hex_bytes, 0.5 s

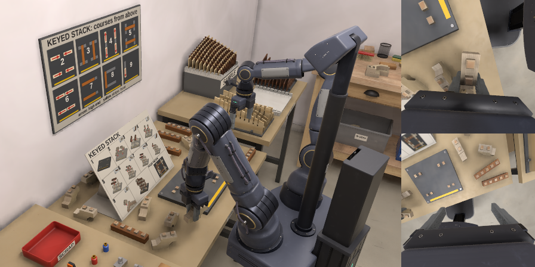R 218 808 1465, 0 100 0, 66 0 75, 110. L 33 1020 1108, 0 100 -1, 62 -1 -79, 29. Base. Camera 1105, 3 52 86, 100 -6 0

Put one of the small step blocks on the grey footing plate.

803804802800800800000BBB5017D980D81A4B9FF6800800800
